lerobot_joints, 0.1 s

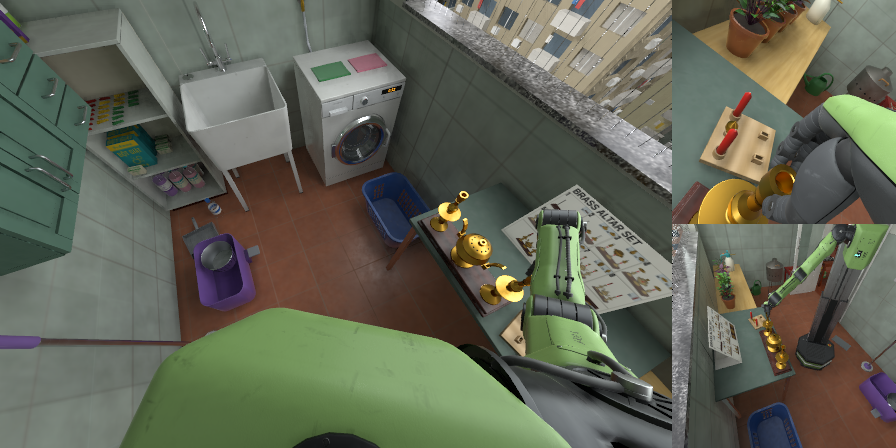R joints 25 35 54 -105 121, 399 -551 299, 0 0 -100, -80 -60 0, 23, tips 16 28 124, 24 67 126, 5 66 125, -10 41 58. Torso joints 941. Base. Camera 115 11 978, 47 9 -88, 18 -98 0
{"j1.pos": 25.1, "j2.pos": 35.2, "j3.pos": 54.1, "j4.pos": -104.8, "j5.pos": 120.5, "grip.pos": 24, "thumb_x.pos": 16.5, "thumb_y.pos": 28.3, "thumb_z.pos": 124.0, "index_x.pos": 23.8, "index_y.pos": 66.9, "index_z.pos": 125.7, "middle_x.pos": 5.2, "middle_y.pos": 66.4, "middle_z.pos": 124.6, "ring_x.pos": -10.2, "ring_y.pos": 41.0, "ring_z.pos": 58.4, "t1.pos": 941.3, "forward.pos": 0.0, "left.pos": 0.0, "turn_left.pos": 0.0}

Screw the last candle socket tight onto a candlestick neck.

{"j1.pos": 30.9, "j2.pos": 34.5, "j3.pos": 44.7, "j4.pos": -105.8, "j5.pos": 127.4, "grip.pos": 25, "thumb_x.pos": 15.5, "thumb_y.pos": 26.3, "thumb_z.pos": 124.0, "index_x.pos": 24.8, "index_y.pos": 67.9, "index_z.pos": 125.7, "middle_x.pos": 6.2, "middle_y.pos": 68.4, "middle_z.pos": 124.6, "ring_x.pos": -10.2, "ring_y.pos": 40.5, "ring_z.pos": 61.0, "t1.pos": 941.2, "forward.pos": 0.0, "left.pos": 0.0, "turn_left.pos": 0.0}
